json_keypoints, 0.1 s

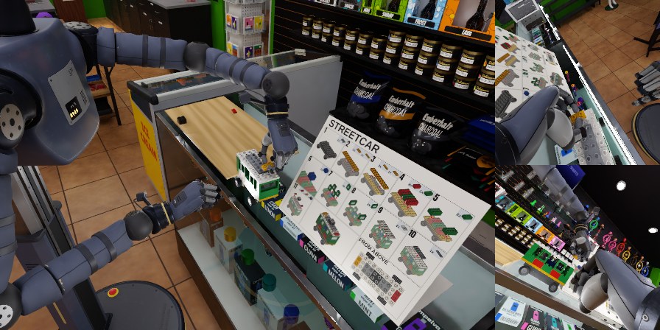R 452 -49 73, 79 36 -50, 45 21 87, 0, tips 21 44 80, 18 47 124, 6 43 74, -10 40 66, -22 39 60. L 585 3 133, -29 5 -95, -47 86 19, 4, tips 18 -32 107, 19 -58 108, 7 -44 69, -10 -41 60, -22 -40 55. Base. Camera 511 -748 674, 2 82 -58, 100 -3 0
{"right": {"points": [358.0, -91.9, 133.0, 447.9, -50.6, 64.3, 457.0, -46.4, 81.6], "thumb": [20.9, 43.8, 80.3], "index": [17.7, 46.8, 124.2], "middle": [5.7, 43.2, 74.5], "ring": [-10.2, 40.0, 65.9], "little": [-22.4, 39.1, 59.8]}, "left": {"points": [620.6, -3.2, 247.5, 579.6, 13.5, 135.4, 590.8, -7.2, 130.7], "thumb": [18.4, -31.7, 107.0], "index": [18.8, -57.8, 108.2], "middle": [6.7, -43.7, 68.6], "ring": [-10.3, -40.9, 60.5], "little": [-21.6, -40.1, 55.2]}, "base": [0.0, 0.0, 0.000]}

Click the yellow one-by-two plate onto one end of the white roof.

{"right": {"points": [357.7, -91.5, 133.1, 447.7, -50.2, 64.5, 456.7, -45.9, 81.9], "thumb": [21.1, 44.7, 79.9], "index": [17.7, 46.9, 124.5], "middle": [5.7, 43.2, 74.4], "ring": [-10.2, 40.1, 65.6], "little": [-22.3, 39.1, 59.8]}, "left": {"points": [625.4, -11.5, 230.4, 585.6, 5.5, 117.9, 594.9, -13.3, 113.8], "thumb": [18.3, -33.3, 105.6], "index": [19.2, -54.7, 106.7], "middle": [6.6, -43.6, 69.2], "ring": [-10.5, -40.9, 60.2], "little": [-21.2, -40.1, 55.3]}, "base": [0.1, 0.0, 0.000]}
